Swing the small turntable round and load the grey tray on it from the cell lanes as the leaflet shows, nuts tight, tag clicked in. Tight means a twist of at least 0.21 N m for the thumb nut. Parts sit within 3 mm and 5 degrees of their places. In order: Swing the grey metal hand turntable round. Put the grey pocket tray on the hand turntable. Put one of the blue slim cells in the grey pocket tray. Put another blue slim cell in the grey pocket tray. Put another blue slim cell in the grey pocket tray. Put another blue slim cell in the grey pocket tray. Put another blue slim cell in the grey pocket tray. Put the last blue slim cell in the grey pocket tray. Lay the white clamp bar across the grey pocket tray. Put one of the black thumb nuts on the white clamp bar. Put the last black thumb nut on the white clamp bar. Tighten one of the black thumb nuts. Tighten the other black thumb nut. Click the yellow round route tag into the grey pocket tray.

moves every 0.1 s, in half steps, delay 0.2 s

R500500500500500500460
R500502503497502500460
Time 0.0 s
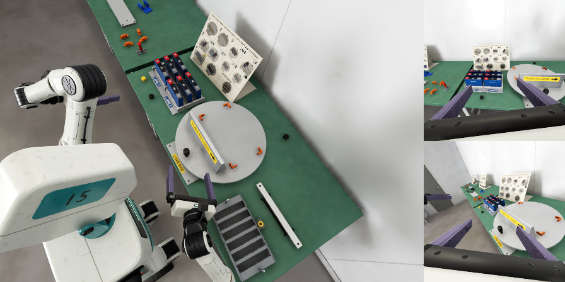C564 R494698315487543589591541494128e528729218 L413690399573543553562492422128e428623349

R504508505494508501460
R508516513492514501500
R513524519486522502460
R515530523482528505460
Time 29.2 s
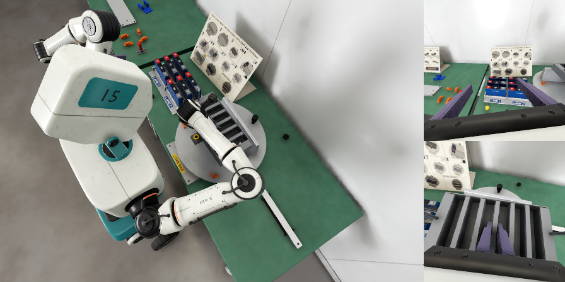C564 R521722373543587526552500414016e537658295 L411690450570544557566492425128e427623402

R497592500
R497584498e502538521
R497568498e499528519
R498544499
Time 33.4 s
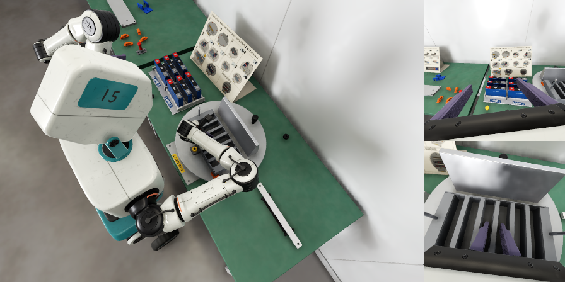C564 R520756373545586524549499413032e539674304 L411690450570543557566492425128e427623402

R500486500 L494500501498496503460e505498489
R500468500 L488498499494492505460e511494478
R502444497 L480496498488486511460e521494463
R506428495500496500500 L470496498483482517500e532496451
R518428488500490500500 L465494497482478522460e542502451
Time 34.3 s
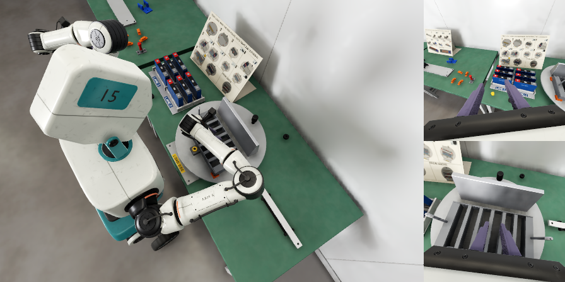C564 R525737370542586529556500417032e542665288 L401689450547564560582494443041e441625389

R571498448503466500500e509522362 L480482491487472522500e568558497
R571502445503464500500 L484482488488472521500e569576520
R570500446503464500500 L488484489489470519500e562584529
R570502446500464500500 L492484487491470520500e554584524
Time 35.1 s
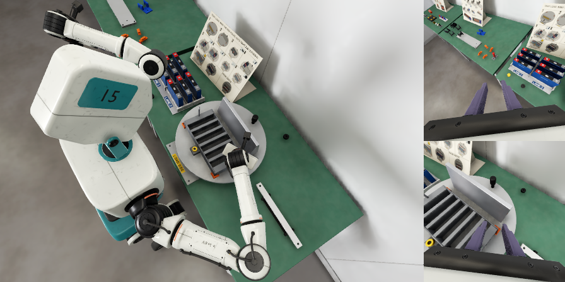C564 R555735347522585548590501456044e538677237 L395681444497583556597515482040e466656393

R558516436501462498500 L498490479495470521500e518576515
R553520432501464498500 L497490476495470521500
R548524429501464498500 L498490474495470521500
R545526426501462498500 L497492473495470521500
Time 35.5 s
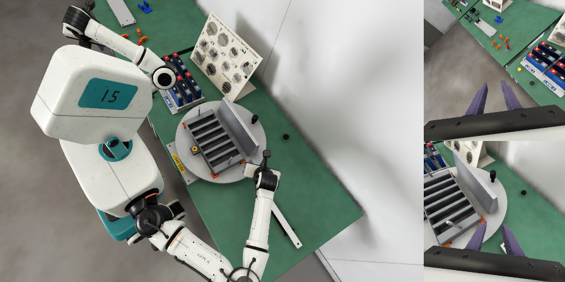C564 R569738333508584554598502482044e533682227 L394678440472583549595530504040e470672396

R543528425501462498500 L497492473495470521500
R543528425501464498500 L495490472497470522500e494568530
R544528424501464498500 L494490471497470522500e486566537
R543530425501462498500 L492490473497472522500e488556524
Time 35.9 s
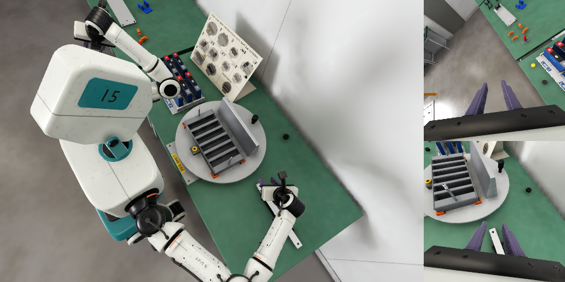C564 R579744317493583556600502510044e531685225 L394676434449577537586546524040e471686398

R544530424501464498500 L495488469498472523500e488554516
R544532424501464498500 L494486467497470525500e487552515
R541534431501468498500 L494486467497470525500
R528538454501478498500 L496484468498472523500e490538503
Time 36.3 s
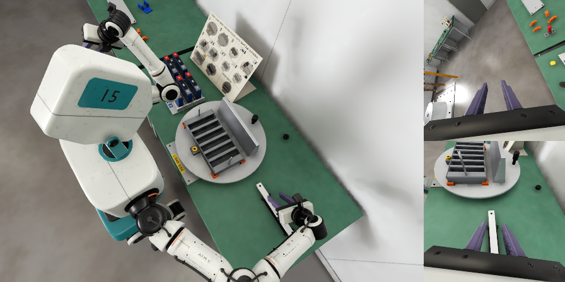C564 R588750300478582553593501536044e537687233 L392674427429567523569560541040e469699402

R515540476500488497500 L497482466498472523500e492534501
R507528490 L500480466498472523500e489536505
L501480467497472525500
L503480465497470525500
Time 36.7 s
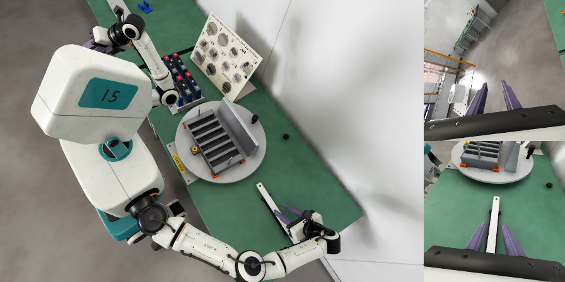C564 R593758291471581551587500549044e540691240 L392670420415552505547571552040e466707403

L505480465500470524500
L510478465500472524500
L513478465498472523500
L515478464498470523500
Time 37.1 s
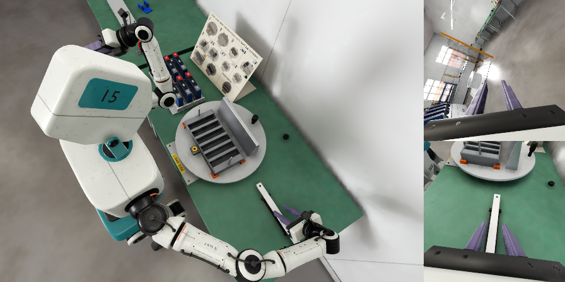C564 R593758291472582550587500549044e540691240 L393665412408536485520578559040e462715406

L518478464498470523500
L523480465498470523500
L526482467501470523500
L530484468501470523500
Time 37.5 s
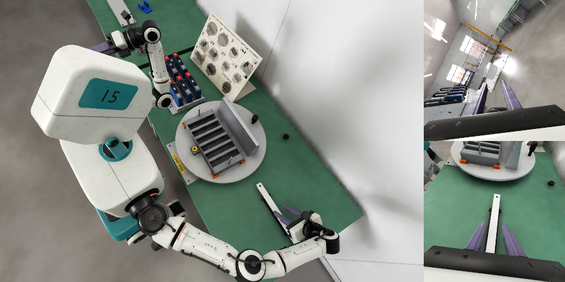C564 R593758291472582550587500549044e540691240 L397661404408519464493580560040e456721410

L533486467502468521500
L537488468503468520500
L542492471503468520500
L546496473503468520500
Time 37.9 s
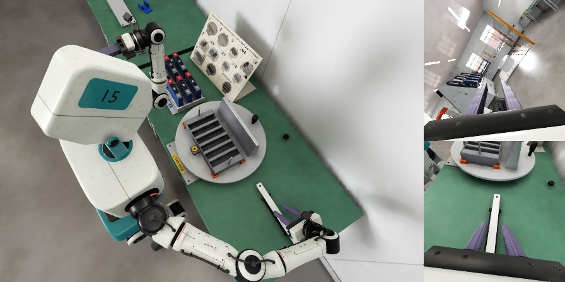C564 R593758291472582550587500549044e540691240 L404657397417505444466575556040e450726414

L547500475505466518500e461516524
L548506477506466516500e453512533
L550512481508466516500e455512529
L553516484510466514500e465508522
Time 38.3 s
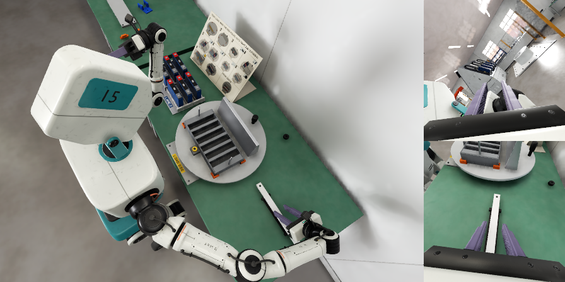C564 R594758291472582550587500549044e540690240 L414657391433496426443567547040e442730419

L555520488511468515500
L555526492512468514500
L553532498514468515500
L552538503515468513500
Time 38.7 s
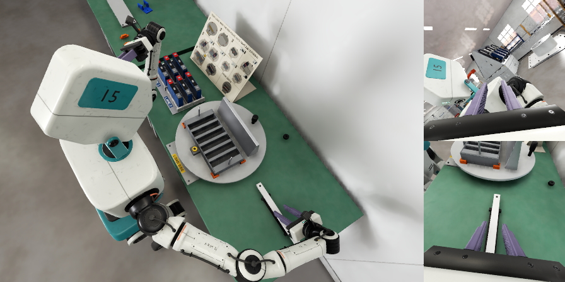C564 R593758291472582550587500549044e540690240 L425661388454495411426556536040e435731423

L551542507516468512500
L551548514518468513500e442498530
L548552519520468514500e409490546
L543556526520470514500e395480548
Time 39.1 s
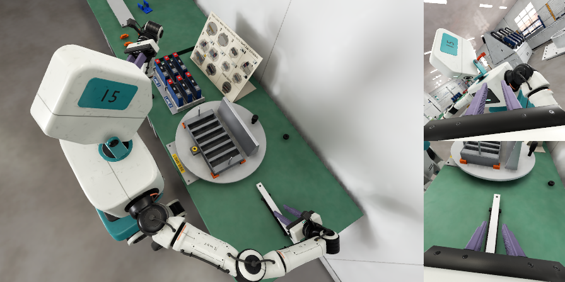C564 R593758291472582550587500549044e540690240 L437669389476502403414545522040e425732428

L541560532521470512500e401474540
L539566535521470512500e409472531
L536568540521472515500e422474523
L532570545521472515500e434472517
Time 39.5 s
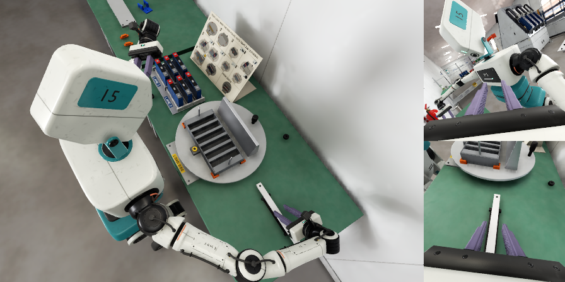C564 R593758291472582550587500549044e540690240 L447682395498516401406533507040e404727436

L531572549521472515500e431464515
L530574551523472516500e425452516
L529578552522474518500e432444516
L527580556522474518500e445446512
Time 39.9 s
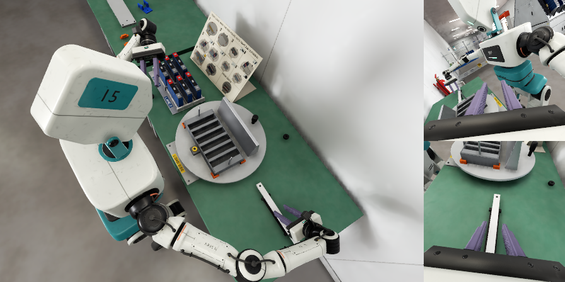C564 R593758291472582550587500549044e540690240 L454698405515531406403522492040e389720440

L528580557523474519500e460454508
L527578558523476519500e478464507
L527576558523476519500
L526576560525476520500
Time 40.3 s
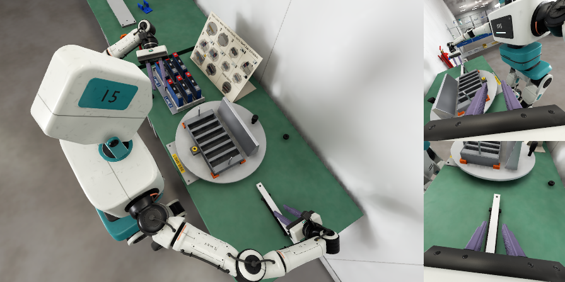C564 R593758291472582550587500549044e540690240 L460715417526549417403511476040e381710442

L526574560528478520500
L525568562528480520500
L522562562527482517500
L518552557524484515500
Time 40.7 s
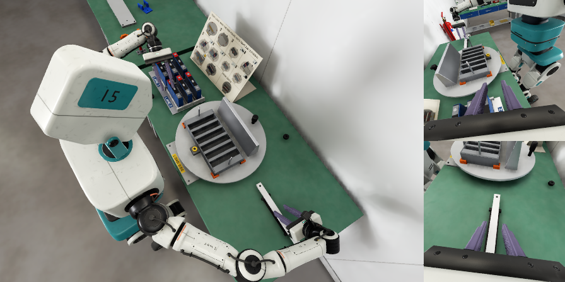C564 R593758291472582550587500549044e540690240 L465731431530567432408502462040e383710442

L514542546521486512500
L509528533514490508500
L506516519509494504500
L503506510
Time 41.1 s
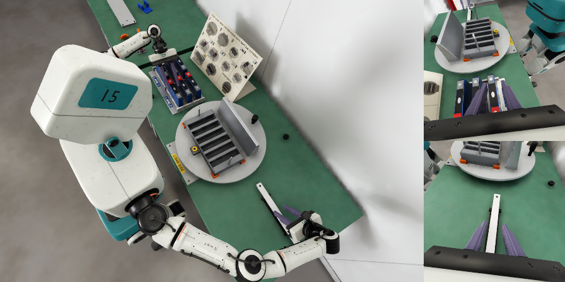C564 R593758291472582550587500549044e540690240 L469742442529580447412500452040e387710443

hold
L500500500
hold
hold
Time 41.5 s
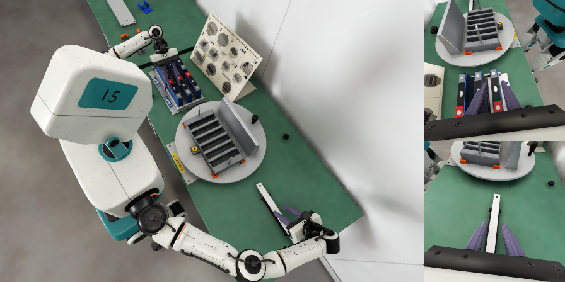C564 R593758291472582550587500549044e540690240 L469743444529582450413500451040e387710443

L500514500
L500528497502500501500
L500538497
L501542498
L500538500
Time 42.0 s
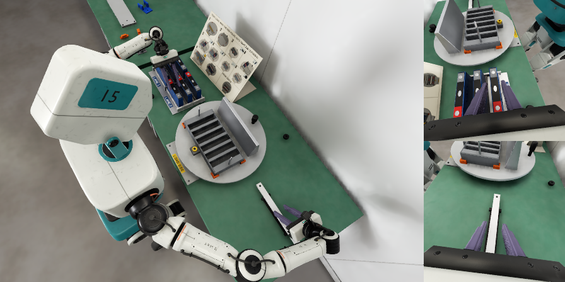C564 R593758291472582550587500549044e540690240 L469747444528582450413500451040e386711443

L500530500
L500516500
hold
hold
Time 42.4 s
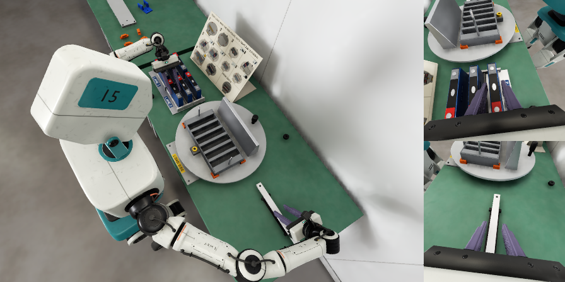C564 R593758291472582550587500549044e540690240 L469755443528582450413500451040e385713442

L500498500500500500460
hold
hold
hold
hold
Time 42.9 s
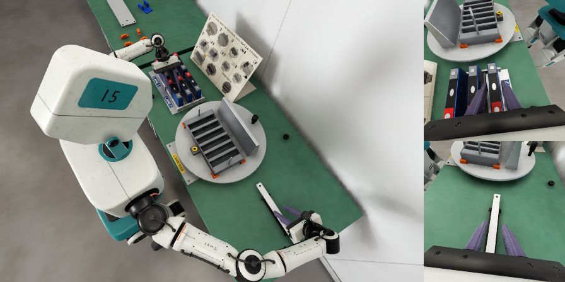C564 R593758291472582550587500549044e540690240 L469755443528582450413500451027e385713442

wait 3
L500486500
L500466500
L504432498
L505406496500496497500
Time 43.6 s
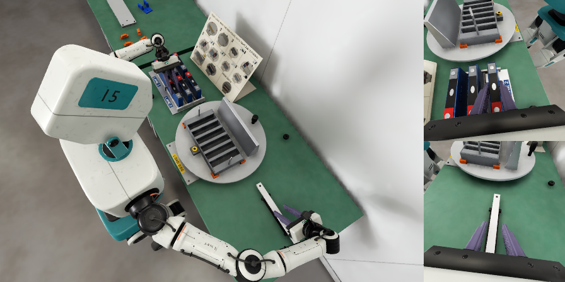C564 R594758292472582550587500549044e540691240 L469753443527582450413499451027e386712442

L510404490500490497500
L514414483498482499500
L523430475500476500500
L527440468500470497500
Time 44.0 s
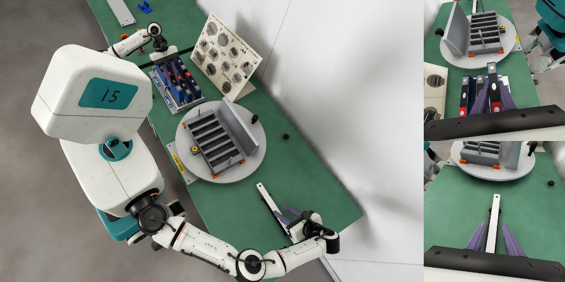C564 R593758291472582550587500549044e540690240 L471734441532582453417500444027e387707444

L531448463500466497500
L532452461498464499500
L535454461498464499500
L535454461498464499500
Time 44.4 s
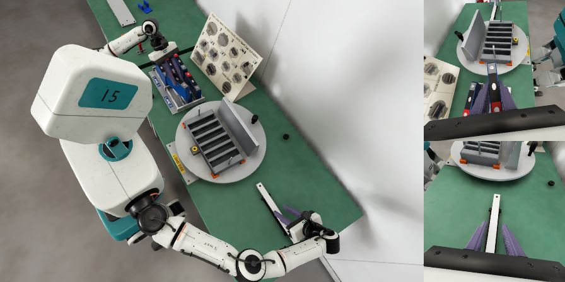C564 R593758291472582550587500549044e540690240 L478723434543582463434500425027e385705444

L535454461498464499500
L534456463498464499500
L532458461498462499500
L532462461498462499500
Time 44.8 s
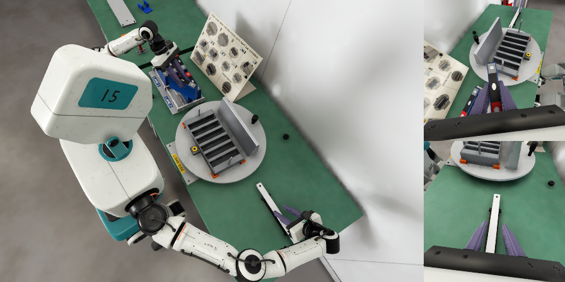C564 R593758291472582550587500549044e540690240 L486715425551582476457500410027e390702445

L531466463498464499500
L531472463498464499500
L529478462500464497500
L530480460500464497500
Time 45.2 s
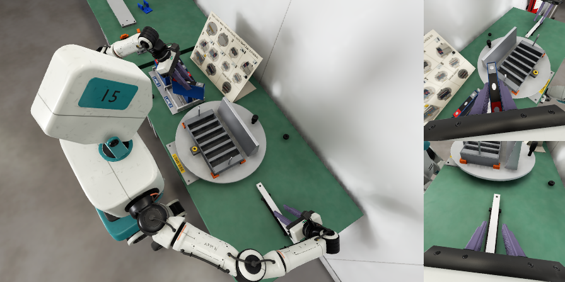C564 R594758291472582550587500549044e540690240 L493708417556583491484500401027e401699446

L529482462498464499500
L529484462498464499500e571462489
L528484461498464499500e565446487
Re498504499 L527484462498464499500e560434484
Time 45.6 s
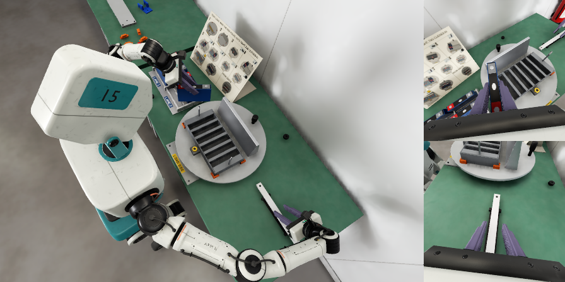C564 R594758291472582550587500549044e540690240 L500706409556582507512501401027e416693445

L525488464500464497500e557434479
Re502494504 L524494466500466497500e556442473
L518514471498474499500e539460479
L513534478498480499500e526476484
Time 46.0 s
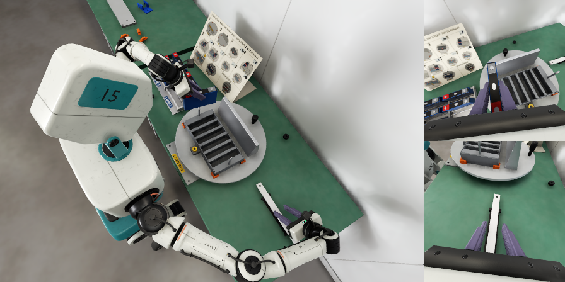C564 R593758291472582550587500549044e540690240 L506705401553582522539500408027e429680441

L506560487500488500500e506486495
L503576492500494500500e497502500
L500576497
L496568499
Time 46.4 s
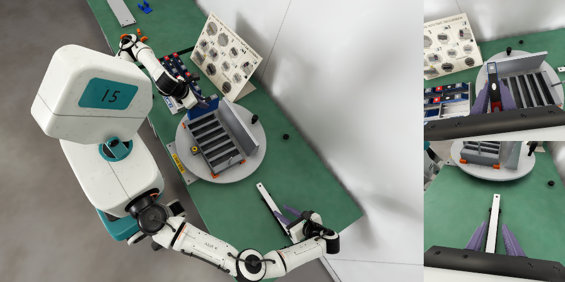C564 R594758291472582550587500549044e540690240 L508717398550582528548500412027e432678439

L496546499
L497526498
L498510499
hold
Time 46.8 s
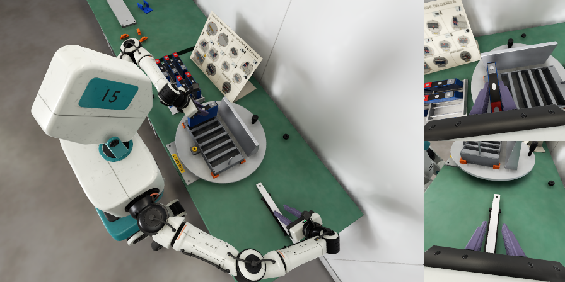C564 R594758291472582550587500549044e540690240 L508729398550582528548500412027e432684440

R498500499
hold
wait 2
L498504499501498498500
L498516499
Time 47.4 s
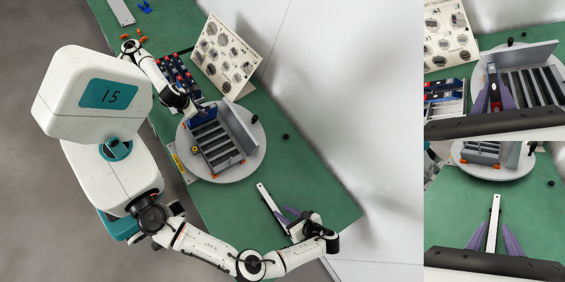C564 R593758291472582550587500549044e540690240 L508730398550582527548500412027e431685440

L498522499502498501500
L500520500
L500522500
L497528500
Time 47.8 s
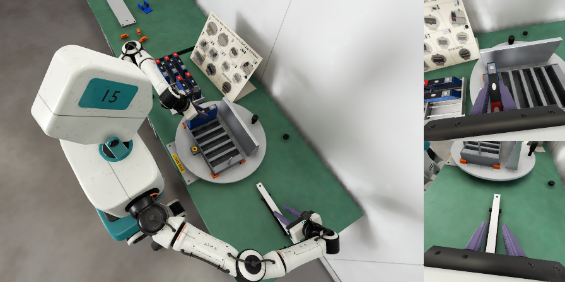C564 R593758291472582550587500549044e540690240 L508734398550582529549501413027e432687440

L497524500
L498518499
L498508499
hold
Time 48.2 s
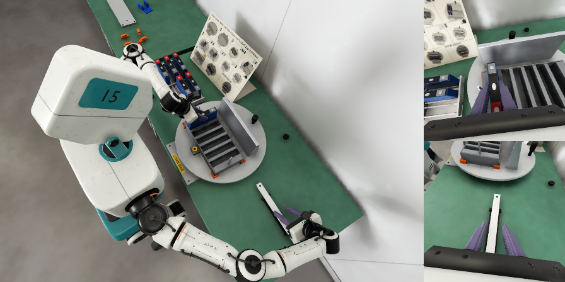C564 R593758291472582550587500549044e540690240 L508740398550582528549500413027e432691440

hold
L500500500500500500510
L500500500500500500506
hold
hold
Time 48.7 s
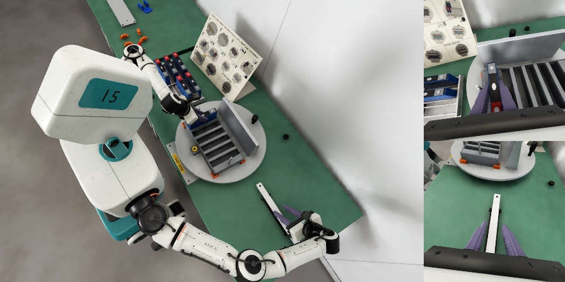C564 R593758291472582550587500549044e540690240 L508741398550582528549500413027e432691440

hold
hold
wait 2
L500486500
L500468500
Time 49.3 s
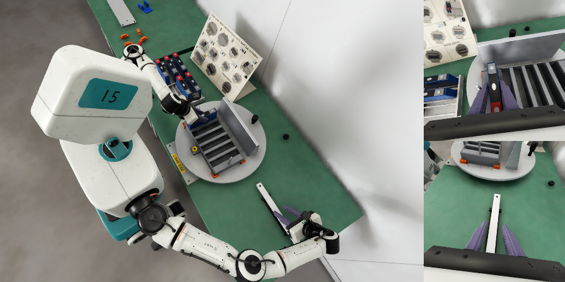C564 R593758291472582550587500549044e540690240 L508741398549582529549500413033e432691440

Re498500499 L500442500e503462500
L499422502
L495416507500504500500
L491426513500508500507
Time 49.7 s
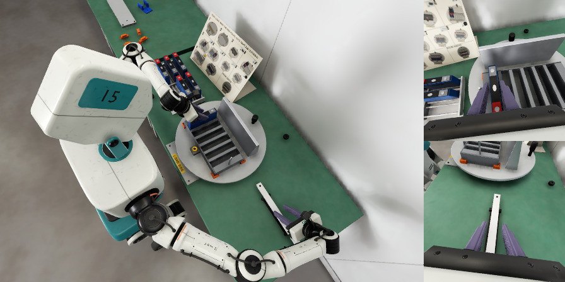C564 R593758291472582550587500549044e540690240 L508732398550582529549500413033e432684440

L483446525502514501500
L476468537502518501500
L468492549500526503500
L462510557499532502500
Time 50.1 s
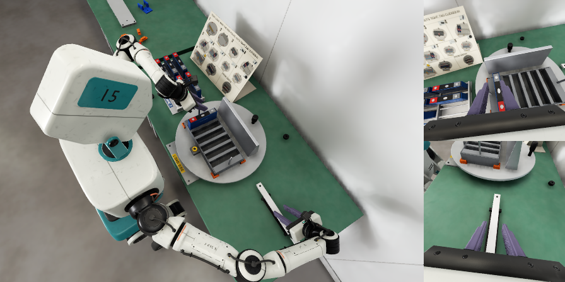C564 R593758291472582550587500549044e540690240 L505718402551582525542501409038e423679443

L459520562499534502500
L456522562500534503500
L456524562500536503500
L455524564500536503500
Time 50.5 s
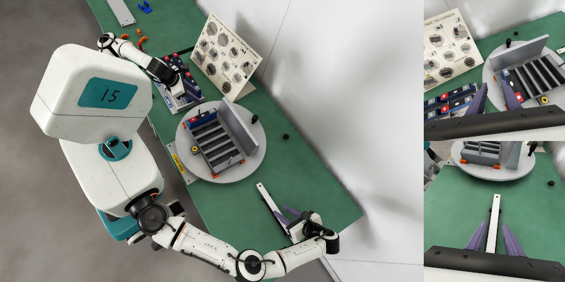C564 R593758291472582550587500549044e540690240 L497720414555583512520501402040e398686447

L455524564502536501500
L455524564502536501500
L453524563500536503500
L453524563502536504500
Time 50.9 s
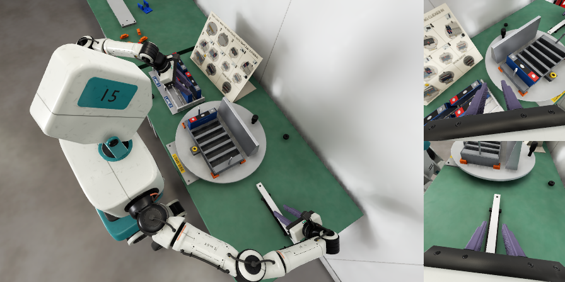C564 R593758291472582550587500549044e540690240 L487725428555584498493502400040e377689444

L455524564502536504500
L452524564500536503500
L452524564502536501500
L452524564502536501500
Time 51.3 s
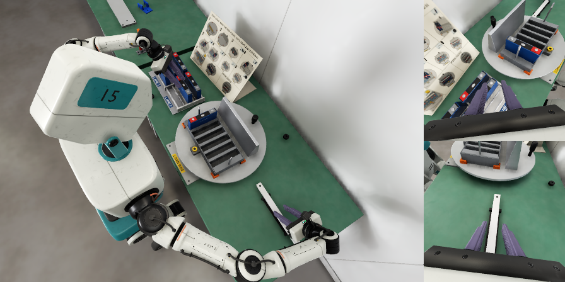C564 R593758291472582550587500549044e540690240 L477730442550585483467501406040e370689442

L452524564502536504500
L452524564502536504500
L452524564503536502500
L452524564503536502500
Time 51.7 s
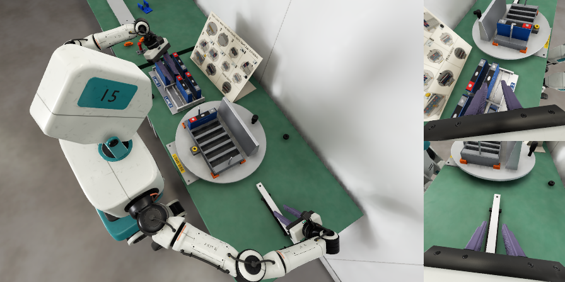C564 R593758291472582550587500549044e540690240 L466735456543585471443501418040e372691442

L452524564502536504500e546500515
L455524564502534504500
L461520556503530502500
L467518543502524504500
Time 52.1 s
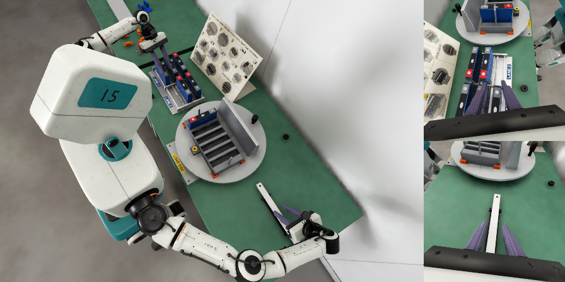C564 R593758291472582550587500549044e540691240 L456741470533586461423501436040e381692445

L476512530502516504500
L486506520502510501500
hold
L500502503502502501500
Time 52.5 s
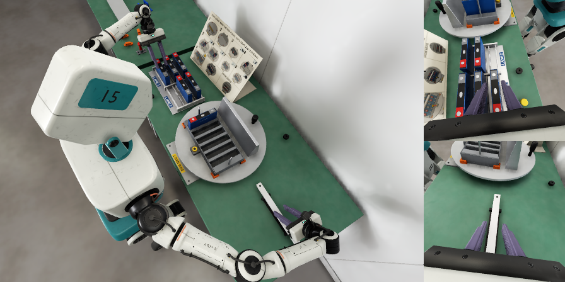C564 R593758291472582550587500549044e540691240 L449744478526586456414500449040e389692447

hold
L500500500
hold
hold
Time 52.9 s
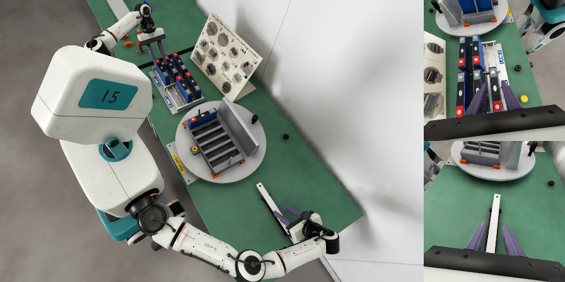C564 R593758291472582550587500549044e540691240 L449744479525587456413500451040e390692447

hold
L500512500
L500526500
L500538500
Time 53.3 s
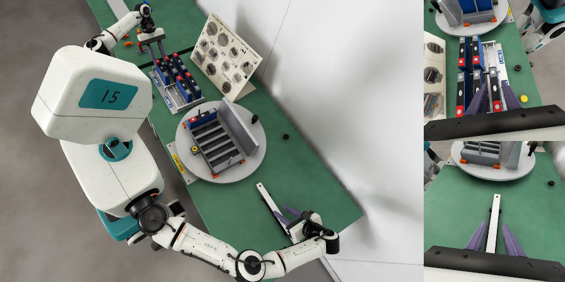C564 R593758291472582550587500549044e540691240 L449745479525587456413500451040e390692447

L501542498
L503538500
L500528500
L499516502
